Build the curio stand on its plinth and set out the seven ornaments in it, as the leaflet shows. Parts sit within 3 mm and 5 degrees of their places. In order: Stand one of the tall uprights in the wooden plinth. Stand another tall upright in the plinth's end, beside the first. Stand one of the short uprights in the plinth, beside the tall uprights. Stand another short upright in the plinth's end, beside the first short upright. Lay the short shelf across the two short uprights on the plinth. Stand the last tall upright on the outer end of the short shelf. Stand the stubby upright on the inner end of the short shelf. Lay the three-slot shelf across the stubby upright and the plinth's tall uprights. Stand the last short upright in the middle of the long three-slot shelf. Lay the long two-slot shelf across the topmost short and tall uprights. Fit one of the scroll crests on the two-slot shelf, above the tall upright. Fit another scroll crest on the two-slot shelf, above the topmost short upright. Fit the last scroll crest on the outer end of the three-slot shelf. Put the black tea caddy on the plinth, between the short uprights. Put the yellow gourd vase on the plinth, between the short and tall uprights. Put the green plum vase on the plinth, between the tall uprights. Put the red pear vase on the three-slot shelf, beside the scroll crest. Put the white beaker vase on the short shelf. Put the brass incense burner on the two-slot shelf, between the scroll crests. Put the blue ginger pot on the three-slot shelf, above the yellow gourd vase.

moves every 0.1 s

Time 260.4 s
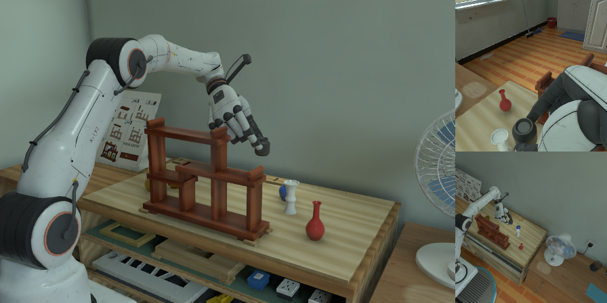C516 R523571516561579490485499401021t521536676i521594678m510564589r486560580l469560572e444516460

R484468508500485500500
R482469505500486499500
R481470504500486499500
R481470503500486500500
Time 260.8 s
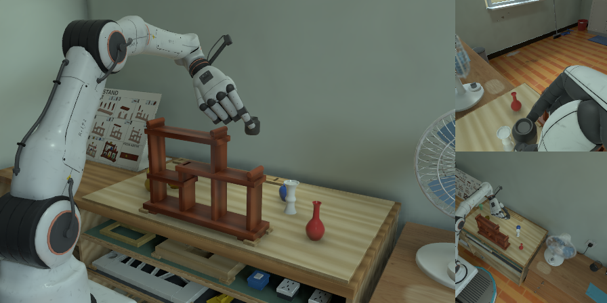C516 R515558519562578503507499400021t521537676i521594678m510564589r486560580l469560572e436507451

R481469503500486500500
R481470503501485500500
R481472503500485500500
R479476502500486500500
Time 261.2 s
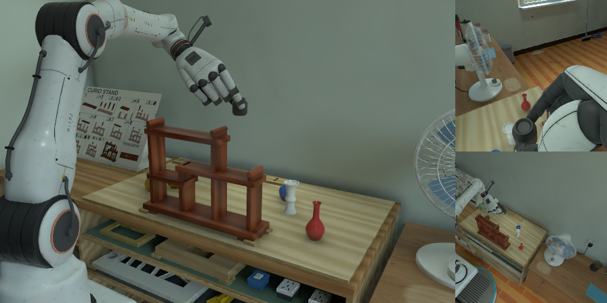C516 R507545522560578517529499404021t521537676i521594678m510564589r486560580l469560572e430500441

R475480501500487501500
R471485499501487500500
R467490499501487500500
R463494499500488501500
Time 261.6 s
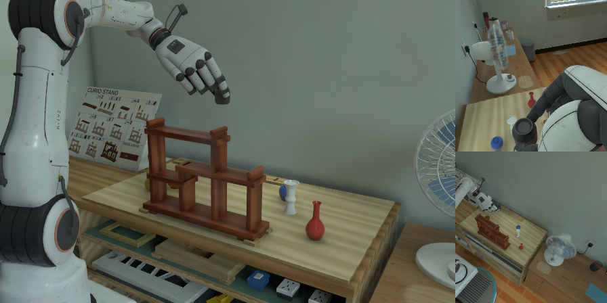C516 R494539523555578529548499412021t521537676i521594678m510564589r486560580l469560572e424496429

R462495499500488501500
R462496499500487500500
R462496498500487500500
R462496499500487501500
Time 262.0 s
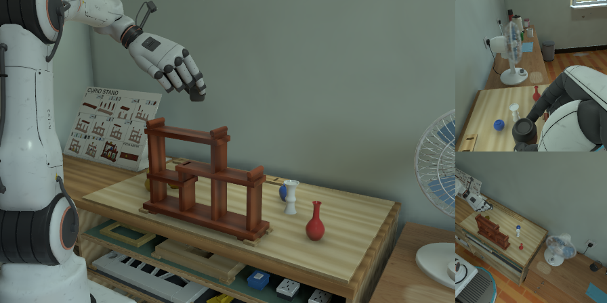C516 R477537524549578539564498423021t521537676i521594678m510564589r486560580l469560572e421493418

R464496499500488501500
R465496499500487501500
R465496499500487501500
R467496499500489501500
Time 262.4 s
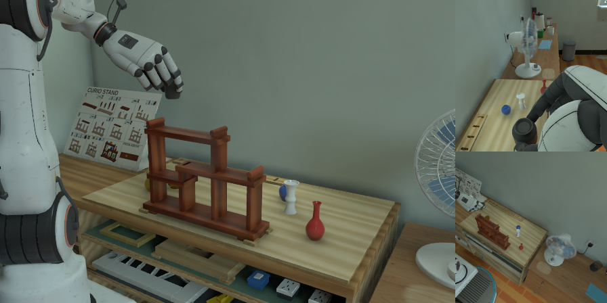C516 R460536524540578547577498437021t521537676i521594678m510564589r486560580l469560572e420492409

R472497500500490501500
R479498500500492501500
R487498499500495501500
R493498499500497501500
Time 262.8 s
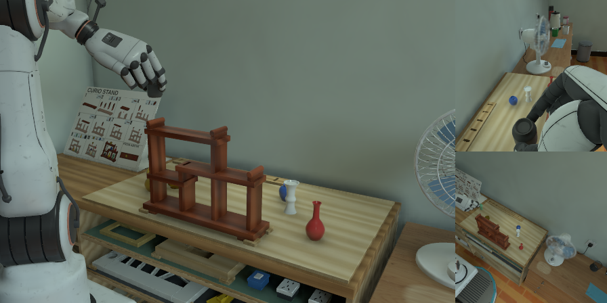C516 R450535525534579551584499446021t521537676i521594678m510564589r486560580l469560572e421492405

Rt500512498r500501499
R500499499
hold
hold
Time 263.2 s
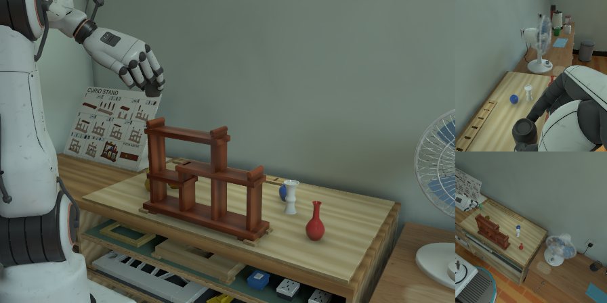C516 R449535524533579552585499447021t521536676i521594678m510564589r486561579l469560572e421492405

B497498500
B488492500
B476483500
B466475500
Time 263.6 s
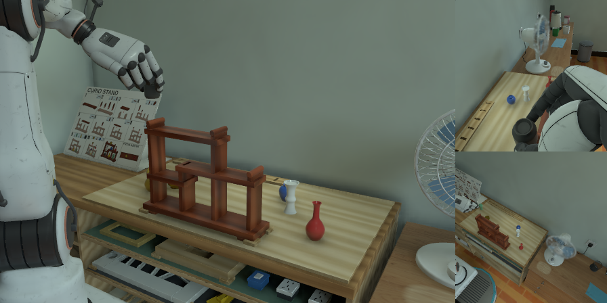C516 R449535519533579551585499447021t521536677i521594678m510564589r486561579l469560572e421492399

B458470500
B453467500
B453467500
B458470500
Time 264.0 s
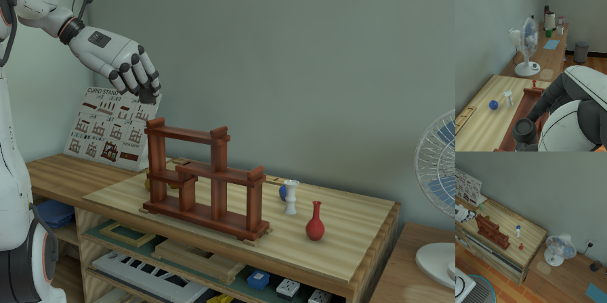C516 R451535494533579552585499447021t520536677i521594678m510564589r486561579l469560572e422492375

B464475500
B474482500
B487491500
hold
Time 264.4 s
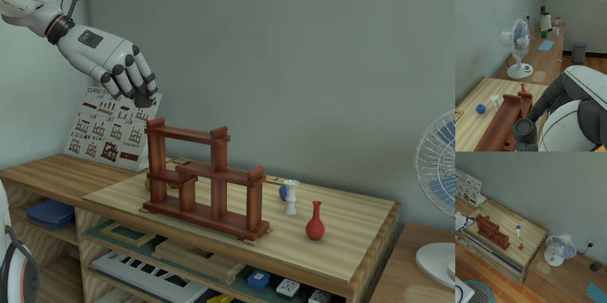C516 R452534480533579552585499447021t520536677i521594678m510564589r486561579l469560572e423492361

hold
hold
hold
hold
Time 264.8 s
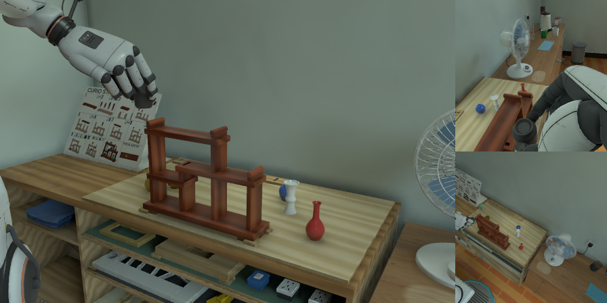C516 R452535481533579552585499447021t520536677i521594678m510564589r486561579l469560572e423492361

R501501499
R501506499e500507500
R501513499e500514500
R500519499e500519500
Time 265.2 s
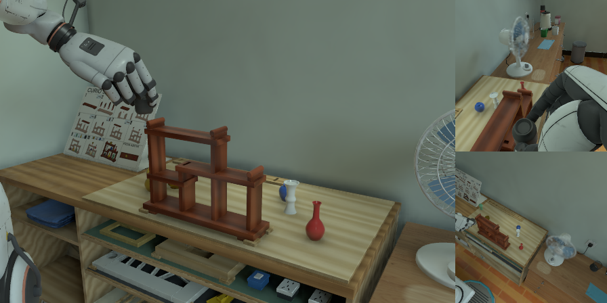C516 R452539481533579552585499447021t520536677i521594678m510564589r486561579l469560572e423495361

R500523499e500520500
R501525499e500521500
R501522499e500521500
R501519499e500521500
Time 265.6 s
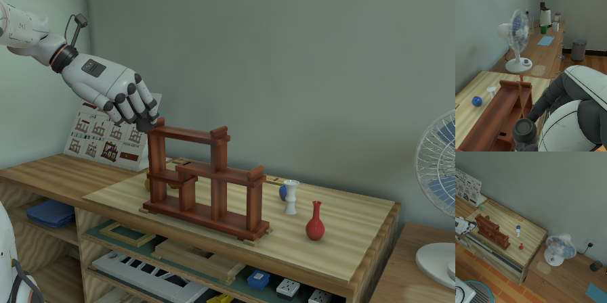C516 R452550481533579552585499447021t520536677i521594678m510564589r486561579l469560572e423504361

R500518499e500521500
R500521499e500521500
R501521499e500520500
R501519499e500520500
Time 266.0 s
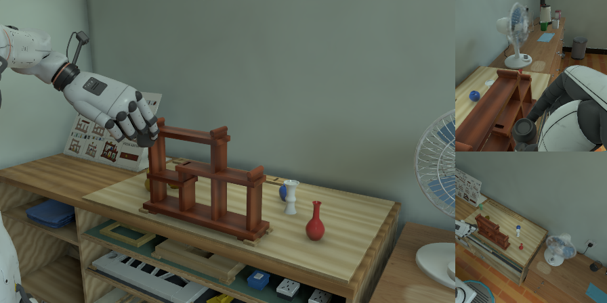C516 R452559481533579552585499447021t520536677i521594678m510564589r486561579l469560572e423513361

R501518499e500520500
R500518499e500520500
R501518499e500520500
R501520499e500521500
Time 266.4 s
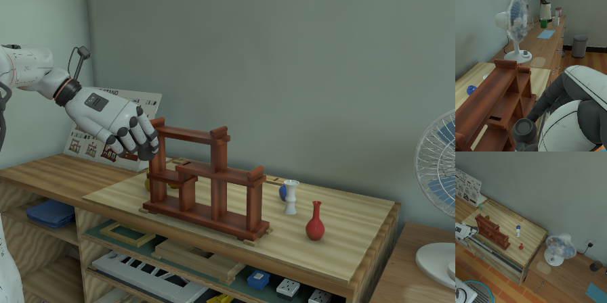C516 R452567481533579552585499447021t520536677i521594678m510564589r486561579l469560572e423522361

R501519499e500521500
R500513499e500521500
R500505499t502513497i502489498
hold
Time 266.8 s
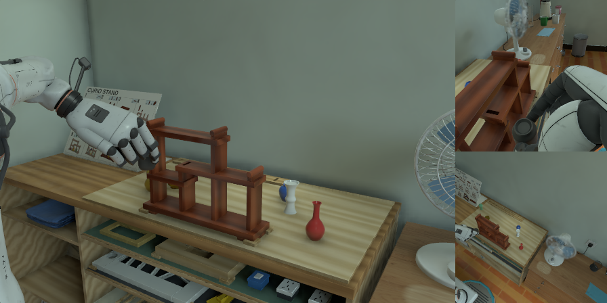C516 R452572481533579552585499447021t521537676i521594678m510564589r486561579l469560572e423530361

R501500500
hold
hold
hold
R501504499
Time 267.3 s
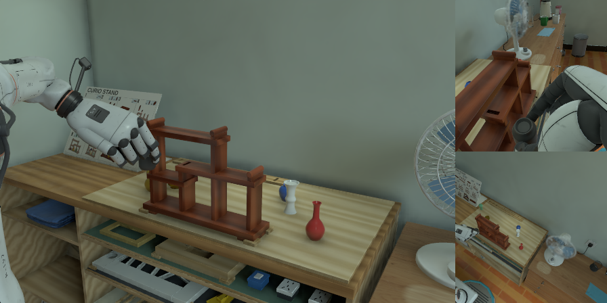C516 R452572481533579552585499447021t521537676i522594678m510564589r486561579l469560572e423530361

R501508500
R501514501
R501519503
R502524504
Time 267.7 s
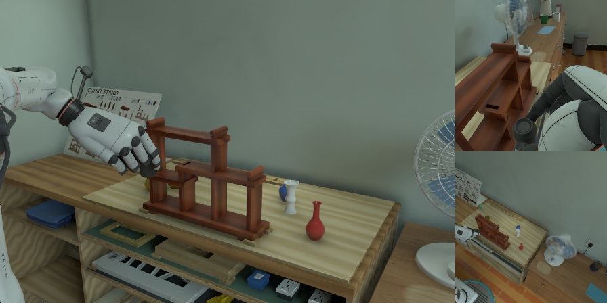C516 R452578482533579552585499447021t521537676i522594678m510564589r486561579l469560572e423530362

R502527504
R501529503501500500500
R501529504
R502529505
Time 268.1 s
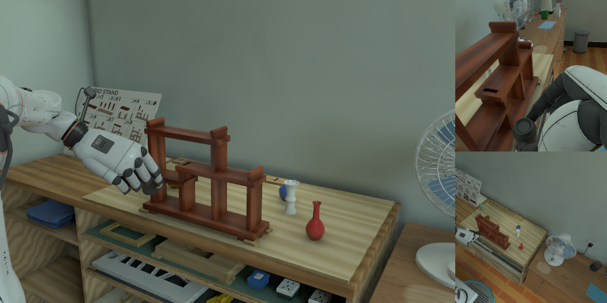C516 R452591484534578552585499447021t521537676i522594678m510564589r486561579l469560572e422530365

R504527506
R505521508
R506516509
R506509508
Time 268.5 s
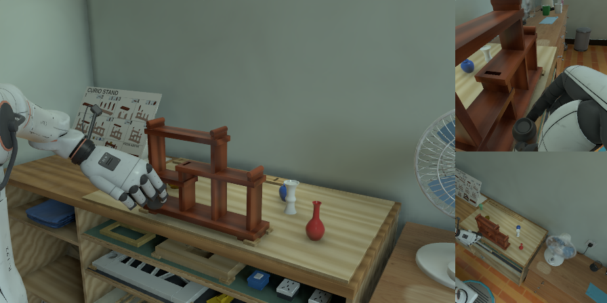C516 R454601488534578552584499446021t521537676i522594678m510564589r486561579l469560572e422530370

R504505505
R502501502
hold
hold
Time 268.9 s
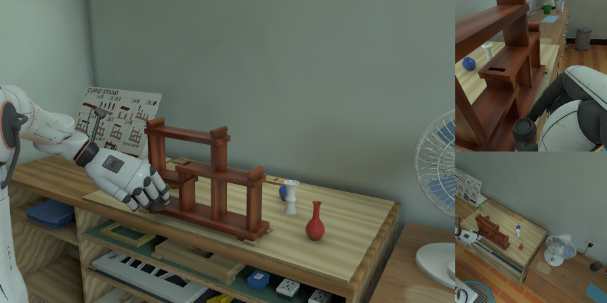C516 R455603489534578552585499447021t521537676i522594678m510564589r486561579l469560572e421530372

hold
R501500500
R502500502
R503500503
R503500504
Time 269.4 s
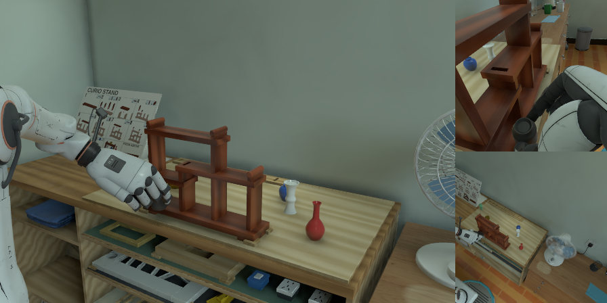C516 R456603491534579552585499447021t521537676i522594678m510564589r486561579l469560572e421530373

R503500504
R504500504501499501500
R504499504
R503499503
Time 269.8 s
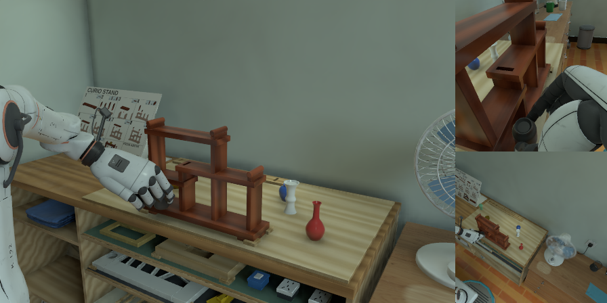C516 R457603493532578553585500447021t521537676i522594678m510564589r486561579l469560572e421531374

R503500503
R504500504
R504500504
R503500503
